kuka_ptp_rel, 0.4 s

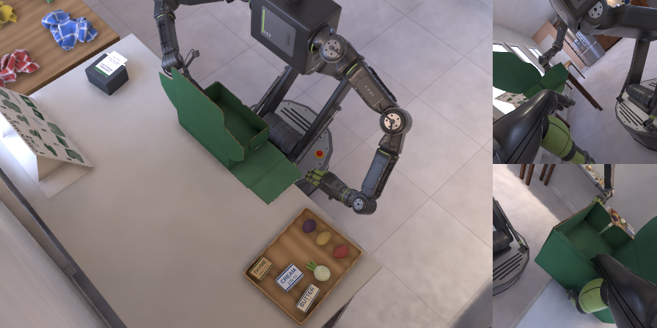R joints 67 49 -83 107 99 -56 -49, 396 -108 797, 3 0 -100, -12 99 0, 2, tips 17 39 123, 20 58 124, 3 56 123, -12 55 120, -27 56 108. L joints 50 81 -92 67 161 -86 -136, 286 435 747, 2 -46 -89, 4 89 -46, 96, tips 15 12 123, 20 -101 126, 4 -106 125, -13 -107 122, -27 -101 104. Torso joints 352. Base. Camera 1148 892 2506, -36 -35 -87, -72 70 1

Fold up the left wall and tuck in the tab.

R: PTP_REL {A1 0.04, A2 0.01, A3 0.02, A4 0.04, A5 0.01, A6 -0.04, A7 0.05}
R: GRIP(0.0)
L: PTP_REL {A1 -5.34, A2 -5.66, A3 3.86, A4 -1.67, A5 -0.39, A6 4.33, A7 -0.28}
